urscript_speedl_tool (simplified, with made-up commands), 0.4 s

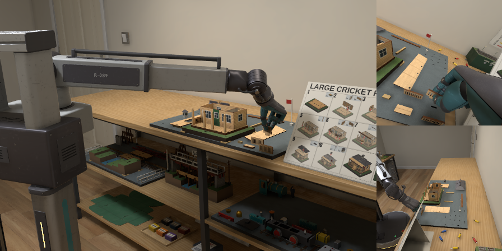R 273 448 1522, -14 97 22, 85 0 53, 0, tips 15 40 122, 24 55 121, 6 55 123, -8 29 66, -17 30 57. Base. Camera 550, -1 27 96, 100 5 0

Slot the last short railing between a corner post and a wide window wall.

speedl(in_tool([0.100, -0.015, 0.012, -0.18, 0.00, 0.67]), a=5)
rq_move(255)
set_thumb([0.000, 0.000, 0.000])
set_index([0.000, 0.000, 0.000])
set_middle([0.000, 0.000, 0.000])
set_ring([0.000, 0.000, 0.000])
set_little([0.000, 0.000, 0.000])
set_base([0.000, 0.000, 0.000])
